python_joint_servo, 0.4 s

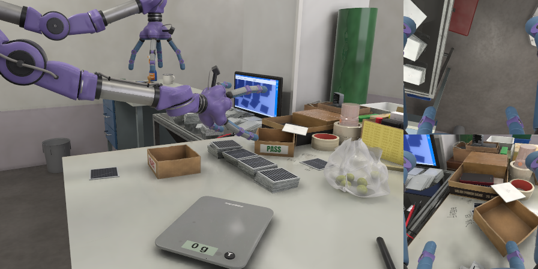R joints 49 -2 29 89 -23 51, 963 -132 136, 90 37 -23, 12 -72 -68, 195, tips 0 -110 179, 110 0 178, 1 110 179, -110 0 179. L joints 66 4 44 58 -143 123, 777 305 260, 0 0 -100, -35 -94 0, 195, tips 0 110 179, 110 0 179, 0 -110 179, -110 0 179. Camera 464 -1159 361, 32 91 -26, 94 -33 0
right.servo_j([0.849, -0.038, 0.505, 1.550, -0.398, 0.895])
right.gripper.move(0.195)
right.move_thumb(0.000, -0.110, 0.179)
right.move_index(0.110, 0.000, 0.178)
right.move_middle(0.001, 0.110, 0.179)
right.move_ring(-0.110, 0.000, 0.179)
left.servo_j([1.155, 0.069, 0.773, 1.011, -2.498, 2.139])
left.gripper.move(0.195)
left.move_thumb(0.000, 0.110, 0.179)
left.move_index(0.110, 0.000, 0.179)
left.move_middle(0.000, -0.110, 0.179)
left.move_ring(-0.110, 0.000, 0.179)

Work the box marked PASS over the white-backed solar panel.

right.servo_j([0.833, -0.037, 0.532, 1.519, -0.402, 0.936])
right.move_thumb(0.000, -0.111, 0.179)
right.move_index(0.109, 0.000, 0.179)
right.move_middle(-0.001, 0.113, 0.178)
right.move_ring(-0.109, 0.000, 0.179)
left.servo_j([1.156, 0.069, 0.772, 1.011, -2.498, 2.138])
